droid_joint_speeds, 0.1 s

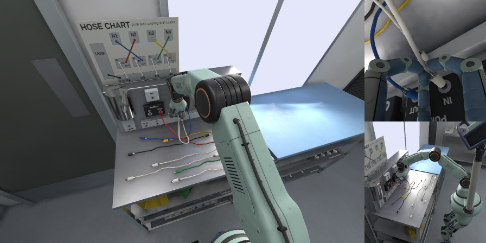R joints -6 43 69 -8 52 -15, 655 48 126, 19 -8 -98, 89 44 13, 5, tips 0 -11 133, 12 4 134, -7 1 132. Torso joints 291. Base. Head -15 45. Camera 49 189 696, 68 -18 -71, -26 -97 0

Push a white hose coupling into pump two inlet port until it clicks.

[0.00, 0.00, 0.00, 0.00, 0.00, 0.00, 1.00, 0.000, 0.011, -0.001, -0.009, -0.002, -0.001, 0.012, -0.002, -0.002, 0.000, 0.000, 0.000, 0.00, 0.00, 0.00]
